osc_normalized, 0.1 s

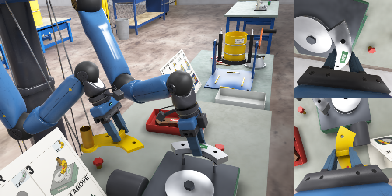R 423 22 173, 38 12 -92, 30 -95 0, 38. L 638 159 135, 26 8 -96, -31 95 0, 40. Base. Camera 981 -409 657, -62 64 -46, 74 67 -7

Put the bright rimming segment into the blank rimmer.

[0.000, 0.000, 0.000, 0.000, 0.000, 0.000, 1.00, 0.003, -0.001, -0.012, 0.000, 0.000, 0.000, 0.97, 0.000, 0.000, 0.000]
